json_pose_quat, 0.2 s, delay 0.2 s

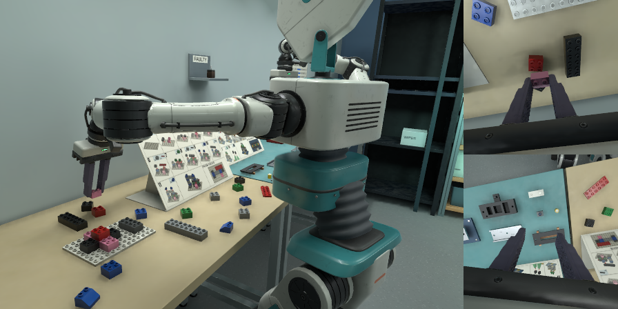R 430 -260 293, 0 0 -100, 0 100 0, 57. L 477 514 83, 29 8 -95, -27 96 0, 30. Base. Camera -449 770 438, 73 -63 -25, -64 -76 4
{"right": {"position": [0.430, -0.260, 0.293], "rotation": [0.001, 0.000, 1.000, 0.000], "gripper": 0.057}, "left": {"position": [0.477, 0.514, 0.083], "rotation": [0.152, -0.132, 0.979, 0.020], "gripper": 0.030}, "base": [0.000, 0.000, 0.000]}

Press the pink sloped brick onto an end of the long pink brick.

{"right": {"rotation": [0.001, 0.000, 1.000, -0.001]}, "left": {"position": [0.362, 0.557, 0.080], "rotation": [0.144, -0.151, 0.978, 0.022], "gripper": 0.021}}
